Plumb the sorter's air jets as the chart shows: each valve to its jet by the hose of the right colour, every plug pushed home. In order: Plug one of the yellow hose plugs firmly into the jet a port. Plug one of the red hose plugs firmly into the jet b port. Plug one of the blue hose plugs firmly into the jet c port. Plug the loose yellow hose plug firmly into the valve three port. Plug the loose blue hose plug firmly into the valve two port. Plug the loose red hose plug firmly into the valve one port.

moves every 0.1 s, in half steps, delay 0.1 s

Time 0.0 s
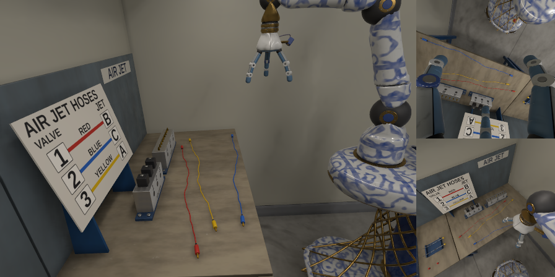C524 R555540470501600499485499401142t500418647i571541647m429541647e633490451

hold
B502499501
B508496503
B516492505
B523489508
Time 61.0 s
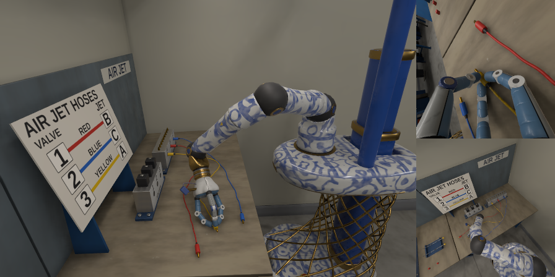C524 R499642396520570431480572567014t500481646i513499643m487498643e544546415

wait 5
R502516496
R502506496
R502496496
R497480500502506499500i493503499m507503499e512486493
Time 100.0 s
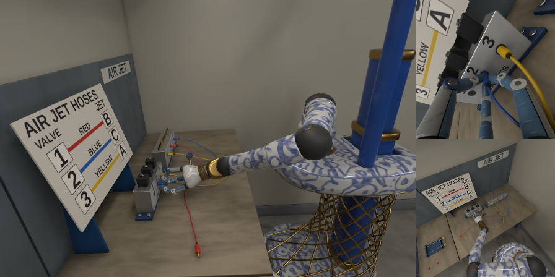C524 R453628436403526502526597500012t500487645i512510646m490507647e568571391

R503502500t500495500i505503500m494504500
R503502500t500493500i506502500m492504500
R504500499t500492501i505501501
R506498501t500496501
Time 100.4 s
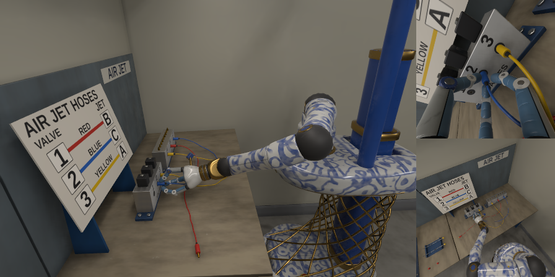C524 R453629436403526502526597500024t500480645i517512646m484511646e569571391

R508496501t500499501
R510496500
hold
hold
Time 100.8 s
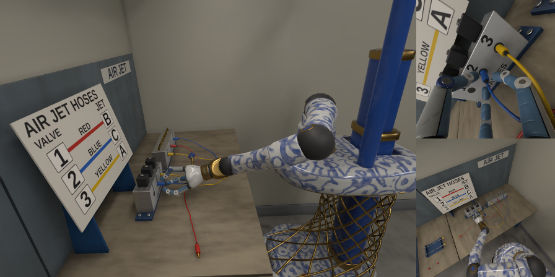C524 R455628436403526501526597500028t500478647i518512646m482512646e570570390

hold
R508490501
R517480500
R522472493500494497500
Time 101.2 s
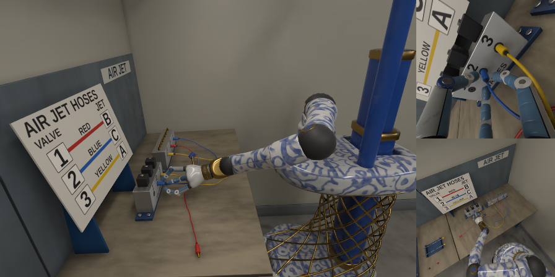C524 R456627436403526501526597500028t500478647i518512646m482512646e570570390

R525468486500488493500
R518476474500480487500e493434510
R509490466501474482500
R503498460504470479500
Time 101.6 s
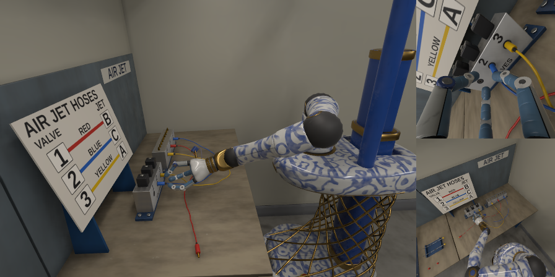C524 R461622433405531493531595502028t500478647i518512646m482512646e572559391

R503498460504468479500t500502500i499499500m501498500
R503500460506468481500t500504498i496497498m503497498
R501502462506468481500t500502500i499499500m500499500
R502502459507468482500t500504499i496497499m504498499
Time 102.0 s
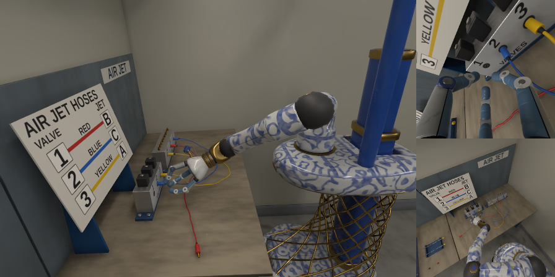C524 R461622423415545474543589514024t500480646i517511646m483510646e567549395

R503504460507468482500t500508497i491494495m509495496
R504506462508468484500t500500501i500499500m500500501
R506506461509466486500t500496502i504502502
R507506460510466487500m495503503
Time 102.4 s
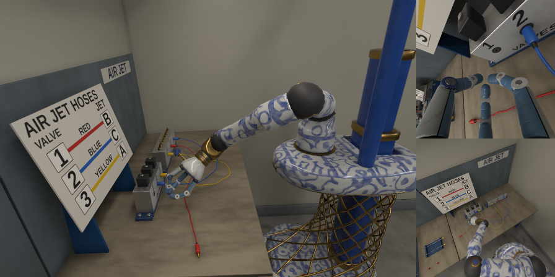C524 R462624413429557458549582529011t500486644i511506643m488507644e562544400

R510506460509466488500
R511508462507466490500t500499500
R512508463508466491500
R514508465508466494500
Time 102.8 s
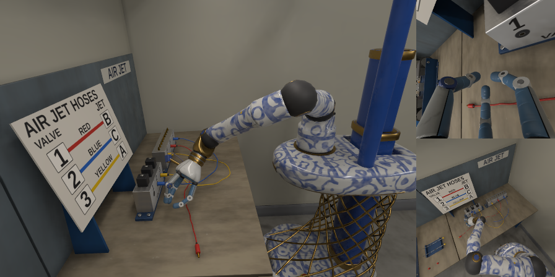C524 R465626403449566445545575549023t500480647i517509646m483510646e558544403

R516508465506464495500
R519508466506464495500
R522508469505464496500
R523508470503464498500
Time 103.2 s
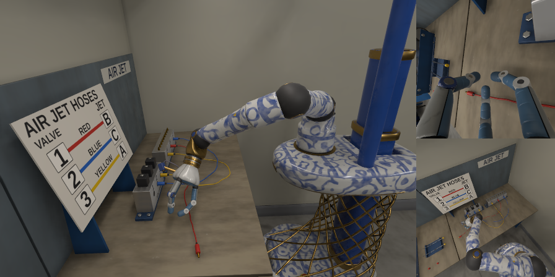C524 R469628395468571437532570563023t500480647i517509646m483510647e555546404

R524508472502464499500e485520504
R525508474500464500500e485522504
R525508476499464498500e485518506
R527508480499464498500
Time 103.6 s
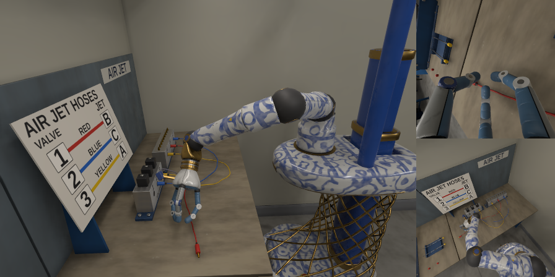C524 R475630388486572432514569571023t500480647i517509646m483510647e552550405

R528508481499464498500
R528510484497466500500
R523510488497470500500
R517510492497480500500
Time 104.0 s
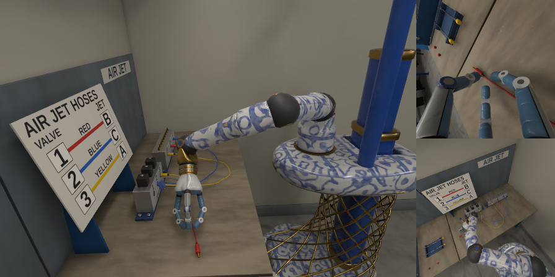C524 R481632385503571430497570571023t500480647i517509646m483510647e550552406

R512508496499488498500
R506504498500494500500
hold
R500500500
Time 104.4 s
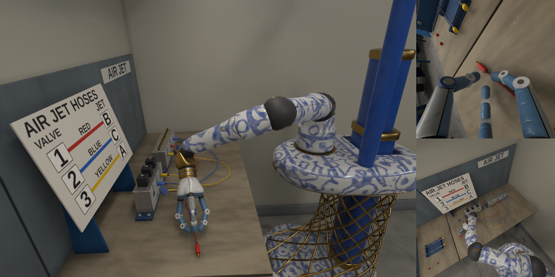C524 R484633383511571430489571570023t500480647i517509646m483510647e548554407

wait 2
R503502488500498500500
R505506474
R508518461500498500500
R509528456
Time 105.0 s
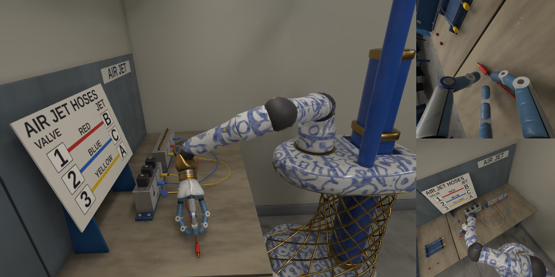C524 R485635379511571430489571570023t500480647i517509646m483510647e550556405

R506534468
R504530485
R500522497e502518496
R500522497i501504501m499504501
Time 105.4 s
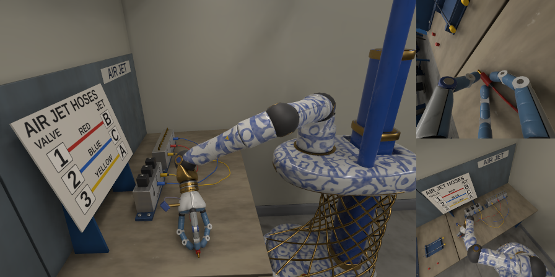C524 R486640374512571430488571570021t500480647i516507645m484506645e550559405

R502520496i502506502m498506502
Ri503507503m496508503
Ri504508504m496509504
R502514493i503512505m495511505
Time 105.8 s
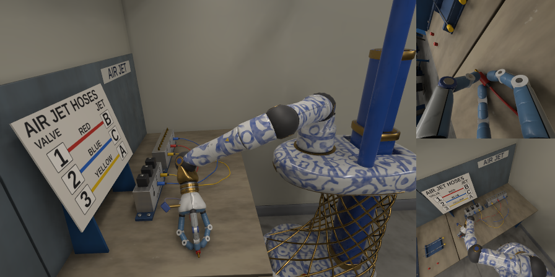C524 R485641374511571430488571570019t500480647i516502644m484502644e550560404

Ri503514505m495513505
R502518493i504515505m494514505
R502522493t500503500i500510504m500511504
R502524493t500505500i497505503m503506503
Rt500505500m503506503
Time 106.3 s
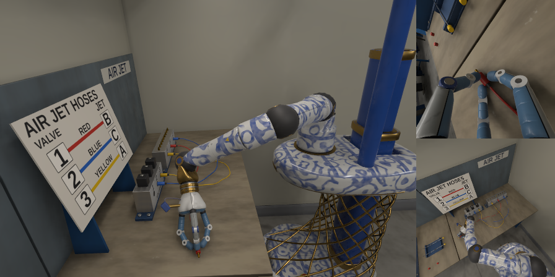C524 R485641374511570430488571569018t500482647i515502645m484502644e550560404

R502522493502498499500t500500499i496505502m501507503
R502520493t500500499i495505502m499509502
Rt500504499i498507501m502507502
Rt500508498i494505499m506506500
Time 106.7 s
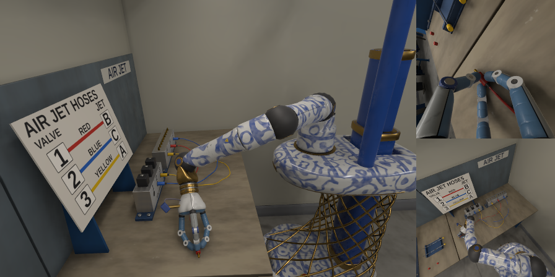C524 R485641374512570430488571569015t500481647i512499645m485499644e549561405

Rt500509497i493504498m508505499
Rt500508497
hold
Ri494504499
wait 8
R502510496
R502498496502502499500
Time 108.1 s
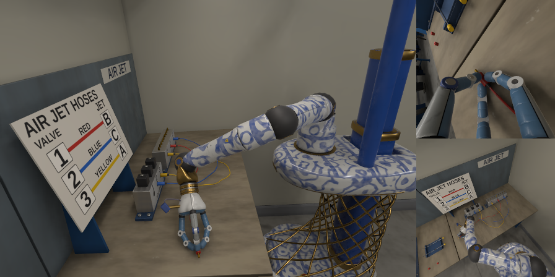C524 R486641374512570430488571569013t500483647i512500644m486500644e549560405

R499482498499504498500
R494470502494510499500i491499496m508500497
R488470507487518500500t500504499i491498496m509499497
R483478510482526499500t500503498i489497495m510498496
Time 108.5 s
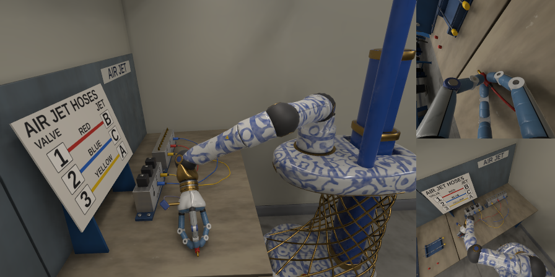C524 R485637374508568427492574567009t500489644i512504646m487504645e550556405

R479486516479530498500t500504498i488497494m511497495
R479488516480530500500
R480490517481530502500t500502499
R480490517480530503500m512497494e501492502
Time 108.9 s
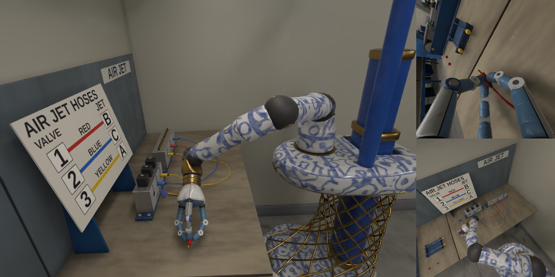C524 R480634376493557418505582557007t500491643i512503646m487504645e550553406

R480492520481530504500
R483494520484532505500i488497494
R482494523486534505500
R484494525488534504500
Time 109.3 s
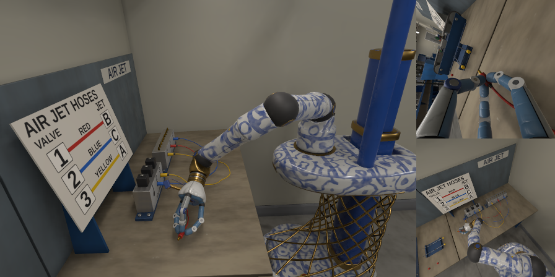C524 R475631381472545415514589543007t500491643i512503646m487504645e550551407

R483494528488534504500
R484494529491534504500t500501500
R486494531495536504500i487498494
R487494532497536502500
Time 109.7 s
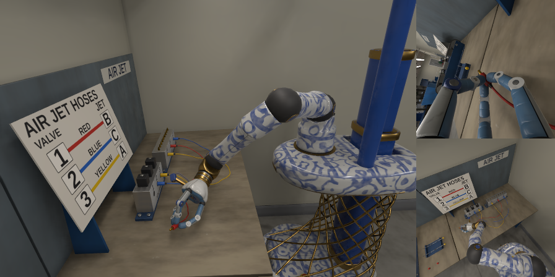C524 R471630387449537422521593531007t500491644i512503646m487504645e552548406

R487492532500536500500
R486492535502538499500
R489492536505536496500
R489492536505536494500
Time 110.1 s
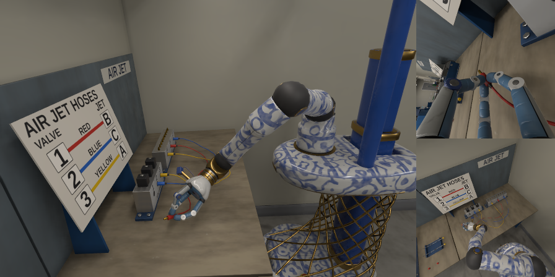C524 R467628396428537442529593523007t500491644i512504646m487504645e558542404

R490490537506536491500
R490490537507536490500
R490490537508534487500m513498494
R490490537506532485500i487498494
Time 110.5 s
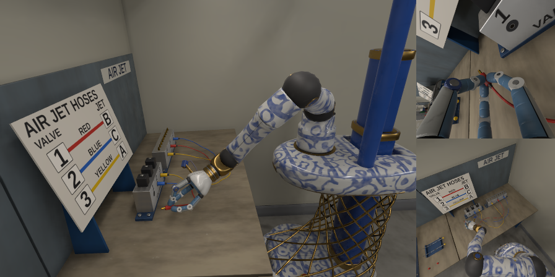C524 R465627405418545464541589518007t500491644i512504646m487504645e564535403

R492490539507532482500
R492490539507532482500
R490490537504532482500
R489492536504532482500
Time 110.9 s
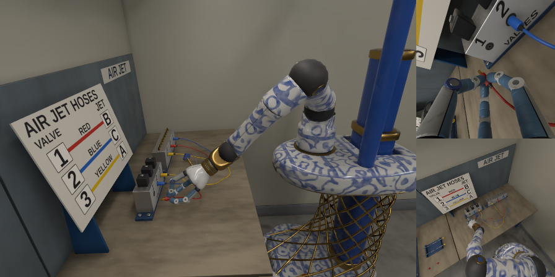C524 R464625413418555483554584511007t500491644i512504646m487504645e566530405

R487496532502528483500i487499494
R485500526502520486500
R484506515501512492500
R484510505
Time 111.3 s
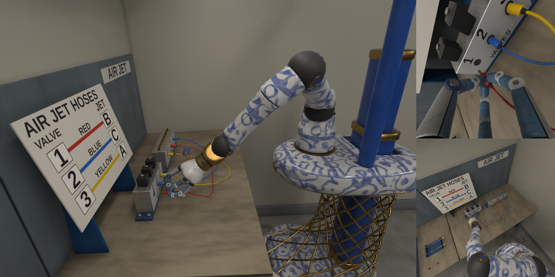C524 R461625421424565499565576500007t500491644i512504646m487504645e565526409

R490506500
R497502500
hold
Ri486499494
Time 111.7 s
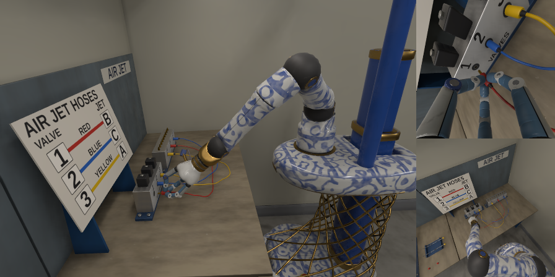C524 R459626421425566501566575499007t500491644i512504646m487504645e563527409

hold
hold
hold
Rm514498494
Rt500499500
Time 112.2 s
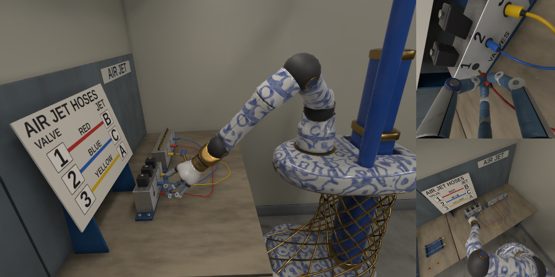C524 R459626421425566501566575499007t500491644i512504646m487504645e563527409

Rm514498493
hold
Rt500503499i489496494m511496495
hold
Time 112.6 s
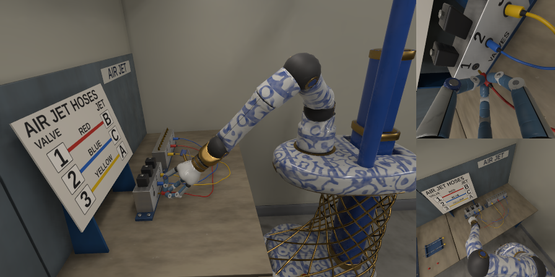C524 R459626421425566501566575499008t500491644i512504646m488505645e563527409

R498500501t500503498i487496493m512496494
R494500499500502500500t500504498i486496493m513496493
R490498500m514496493
R490498500
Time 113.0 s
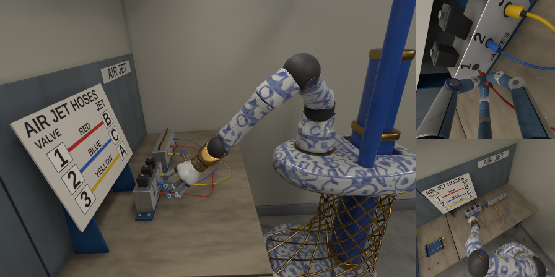C524 R458627421425566501566575498006t500492643i512503646m488504645e562527409

R490500500
R490500500i485496493
R492498499
R493498500
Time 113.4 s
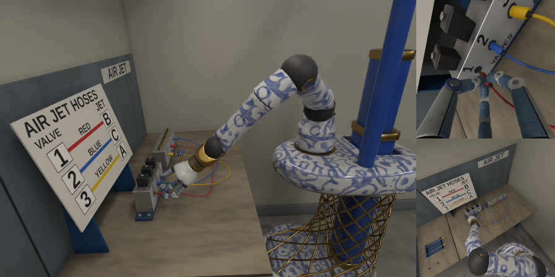C524 R456626421425566502566575498006t500492643i512503646m488504645e561528410

R494500502i485497492
Rt500502499
hold
Rm515496492
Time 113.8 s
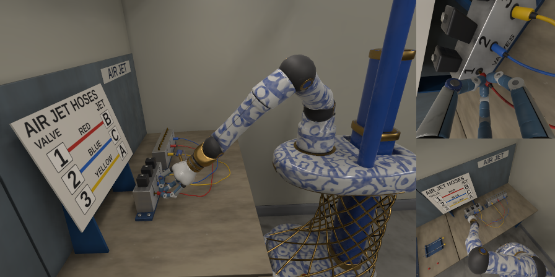C524 R455626421425566502566575498006t500493643i511504646m487504645e560528410

hold
Rt500503498i484496491m516495491
R494500499t500504497i482496490m517495490
R492498499m518495490
R490498500t500504498
R488498501t500503499
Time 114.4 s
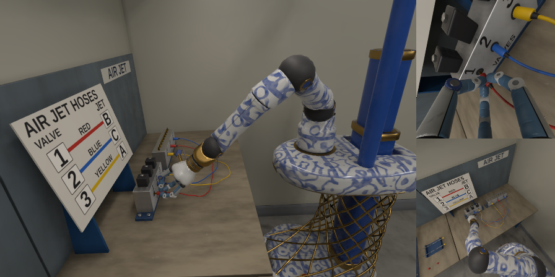C524 R455626421425566502566575498005t500494642i511504645m488504645e559528411

R486500501i482494489
R486500501t500502499i484493491m515494492
hold
hold
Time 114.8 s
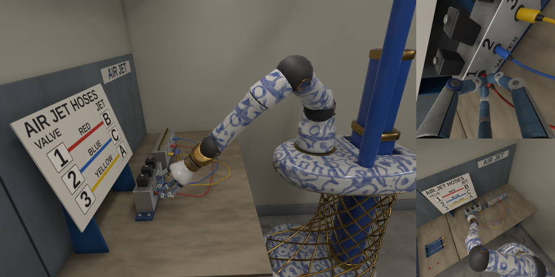C524 R453626421425566502566575498003t500496641i510504645m488504644e558528412

Rt500502499
hold
R494502499501502502500i488496494m512495494
R497502500501502504500t500501500i496498498m504498498
R503504500500500510500t500499500i501500500m499500500
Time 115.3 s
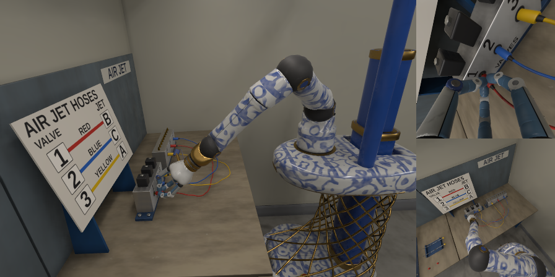C524 R453626421425566502566575498002t500496641i510503645m488504645e559529411

R506506501498498521500t500498500i501501500m499501500
R509506498500498533500t500498500i502501500m498502500
R510506497500500537500t500497500i502502500m498503500
R509508498502500539500t500493501i505505500m495505500e551610434
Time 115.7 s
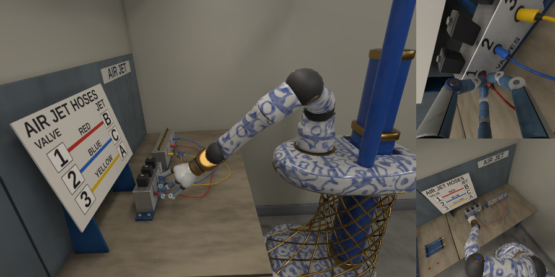C524 R454627421414551502551586498007t500494642i513504645m486504645e567544397

R506512498502498539500t500490503i506507501m495505501e543624448
R504516499499498536500t500490504i506507502m496504502e540624460
R503512498500500523500t500492503i503503501e529586478
Rt500495502m499502501e514536492
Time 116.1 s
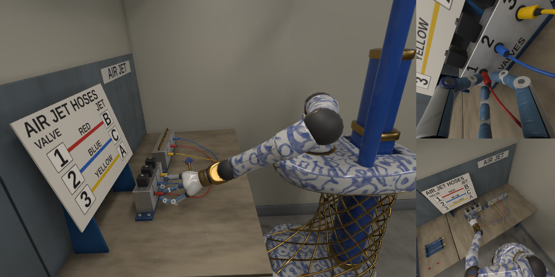C524 R455629421404528501528596499024t500483645i519511646m482509646e574566389

Rt500497501
R501500502
hold
hold
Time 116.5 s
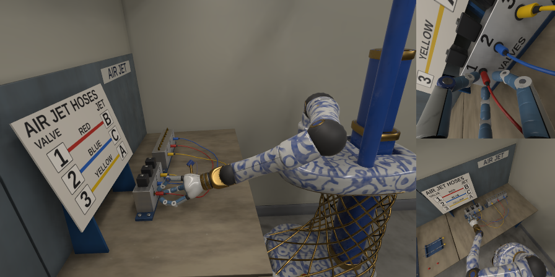C524 R455629421404526501526596500027t500479646i519511646m481511646e575567388

Rt500504500i496498500m504498500
R500502503
Rt500504500i496498500m504498500
Rt500504500i496498500m504498500
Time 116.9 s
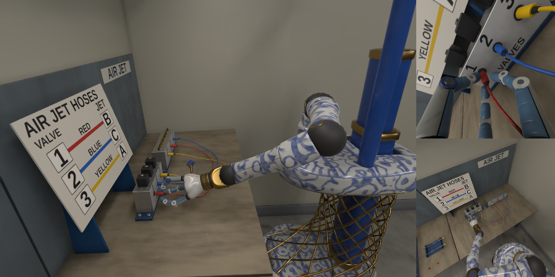C524 R455629422404526502526596500020t500483646i516509646m484509646e575567388

Rt500504500i496498500m504498500
Rt500504500i496498500m504498500
R499498498t500499500i496498500m504498500
R497498500i498499500m504497500
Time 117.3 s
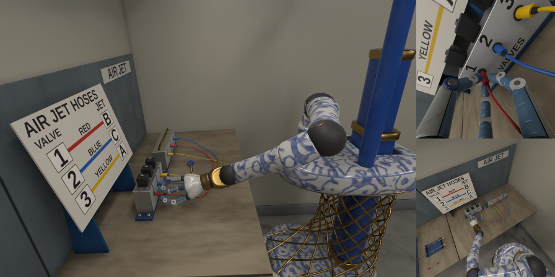C524 R455629422404526502526596500013t500485647i512507647m488507647e575567388

R493498500t500507497i493496496m507496496
R488498501t500519491i479488485m521488485
R486498501t500523487i473484479m526485479
R480498500t500524485i472482476m528483476
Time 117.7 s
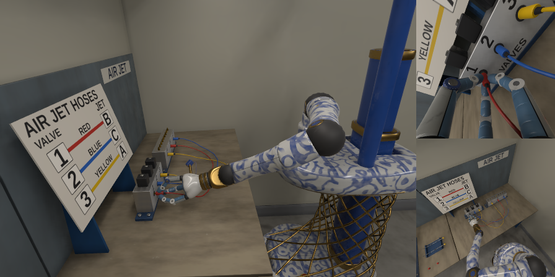C524 R454628422404526502526597500008t500487646i510507646m491506646e574567389

R476500501t500525484i469480473m530481473
R476500501t500527482i467478469m532480469
R478500501i467479470
Rt500527482m532480470
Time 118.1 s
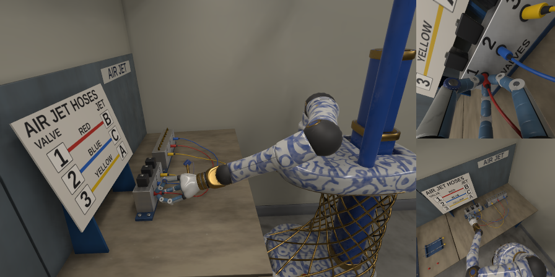C524 R452628422404526502526596500007t500489644i510508645m491507645e572567389

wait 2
R490500500t500514492i481488487m518488487
R496500498t500499500i499500500m501500500
R499500498i501500500m499500500
R502500499t500499500i501500500m499500500
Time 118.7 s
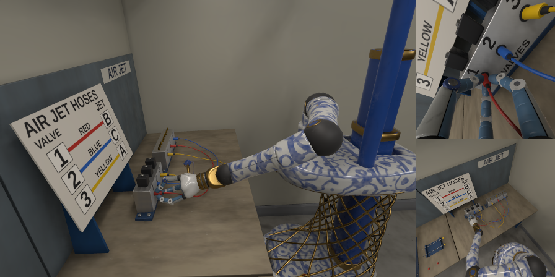C524 R452628422404526502526596500010t500488645i511509646m490508646e573567389

R504500499t500499500i501500500m499500500
R506500501t500498499i501501499m499501499
Rt500493501i505502500m493503500
R503500500t500492501i506502500
